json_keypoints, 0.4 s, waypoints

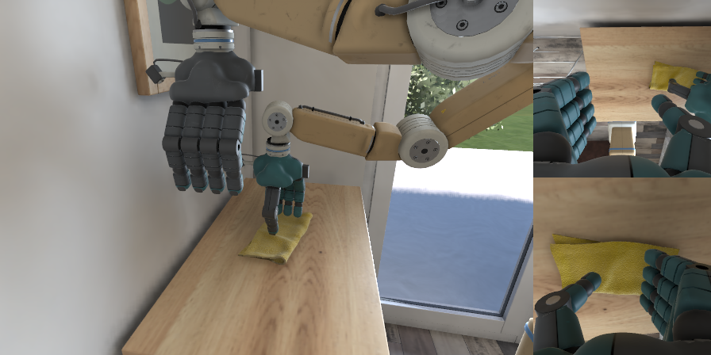R 627 -255 1013, -1 -4 -100, -11 -99 4, 68, tips 0 -49 180, 43 45 184, 14 45 184, -14 45 184, -43 45 184. L 685 -5 1245, 0 0 -100, 0 -100 0, 99, tips 0 64 181, 43 -61 184, 14 -61 184, -14 -61 184, -43 -61 184. Camera 506 472 1423, 19 -91 -38, -98 -20 0
{"right": {"points": [627.7, -250.1, 1133.2, 631.4, -211.7, 1011.3, 621.8, -299.1, 1015.2], "thumb": [0.0, -49.0, 180.5], "index": [42.7, 44.9, 183.6], "middle": [14.2, 44.9, 183.6], "ring": [-14.2, 44.9, 183.6], "little": [-42.7, 44.9, 183.6]}, "left": {"points": [685.3, -4.5, 1364.7, 685.5, -64.2, 1244.9, 685.1, 54.4, 1244.6], "thumb": [0.0, 63.6, 181.0], "index": [42.7, -60.9, 183.8], "middle": [14.2, -60.9, 183.8], "ring": [-14.2, -60.9, 183.8], "little": [-42.7, -60.9, 183.8]}}

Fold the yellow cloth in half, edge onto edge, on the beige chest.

{"right": {"points": [628.9, -251.9, 1116.9, 632.2, -219.8, 995.4, 624.1, -294.1, 998.6], "thumb": [0.0, -41.3, 180.5], "index": [42.7, 38.8, 183.6], "middle": [14.2, 38.8, 183.6], "ring": [-14.2, 38.8, 183.6], "little": [-42.7, 38.8, 183.6]}, "left": {"points": [685.5, -5.0, 1364.7, 685.6, -65.1, 1244.9, 685.2, 54.3, 1244.5], "thumb": [0.0, 64.2, 180.9], "index": [42.7, -61.0, 183.8], "middle": [14.2, -61.0, 183.8], "ring": [-14.2, -61.0, 183.8], "little": [-42.7, -61.0, 183.8]}}
